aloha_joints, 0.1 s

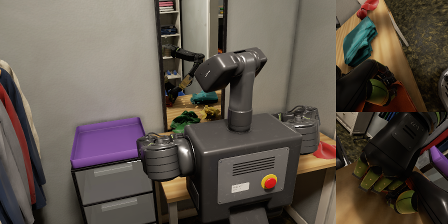R joints 74 47 -97 89 124 -54 -80, 430 -138 815, -2 11 -99, -22 97 11, 0, tips 14 43 124, 21 50 126, 4 48 125, -13 46 122, -28 49 109. L joints 67 5 -90 98 60 -66 17, 343 -135 827, -4 18 -98, -22 96 19, 6, tips 16 -42 120, 21 -62 124, 4 -64 124, -13 -63 122, -27 -65 109. Torso joints 407. Base. Camera -564 313 1580, 90 -18 -40, -22 -97 -6
[1.176, 0.090, -1.574, 1.702, 1.046, -1.144, 0.295, 0.06, 0.016, -0.042, 0.120, 0.021, -0.062, 0.124, 0.004, -0.064, 0.124, -0.013, -0.063, 0.122, -0.027, -0.065, 0.109, 1.287, 0.815, -1.697, 1.558, 2.160, -0.944, -1.392, 0.00, 0.014, 0.043, 0.124, 0.021, 0.050, 0.126, 0.004, 0.048, 0.125, -0.013, 0.046, 0.122, -0.028, 0.049, 0.109, 0.407, 0.000, 0.000, 0.000]

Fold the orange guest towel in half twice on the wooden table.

[1.176, 0.097, -1.573, 1.710, 1.047, -1.146, 0.296, 0.01, 0.017, -0.053, 0.116, 0.020, -0.053, 0.122, 0.004, -0.059, 0.123, -0.013, -0.061, 0.122, -0.027, -0.063, 0.109, 1.284, 0.814, -1.699, 1.556, 2.159, -0.943, -1.392, 0.00, 0.017, 0.058, 0.118, 0.020, 0.038, 0.121, 0.005, 0.044, 0.123, -0.013, 0.046, 0.122, -0.028, 0.049, 0.109, 0.407, 0.000, 0.000, 0.000]
